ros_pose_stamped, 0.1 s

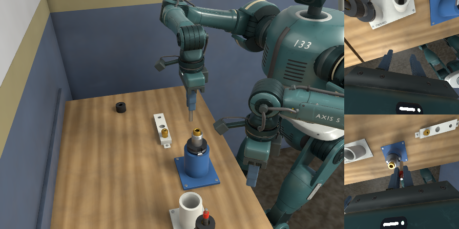R 435 -23 246, -1 -1 -100, -27 -96 1, 11. L 432 261 222, 0 0 -100, -73 -69 0, 47. Base. Camera 815 621 761, -36 -72 -59, -89 46 -3
right_pose: {position: {x: 0.4348, y: -0.0229, z: 0.2461}, orientation: {x: 0.991, y: -0.136, z: -0.005, w: 0.005}}
right_gripper: {position: 0.0111}
left_pose: {position: {x: 0.4320, y: 0.2609, z: 0.2223}, orientation: {x: -0.918, y: 0.396, z: 0.002, w: 0.001}}
left_gripper: {position: 0.0470}
base: {forward: 0.0000, left: 0.0000, turn_left: 0.000}

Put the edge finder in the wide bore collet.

right_pose: {position: {x: 0.4364, y: 0.0119, z: 0.2491}, orientation: {x: 0.991, y: -0.136, z: -0.001, w: 0.002}}
right_gripper: {position: 0.0000}
left_pose: {position: {x: 0.4321, y: 0.2610, z: 0.2224}, orientation: {x: -0.918, y: 0.396, z: 0.001, w: 0.000}}
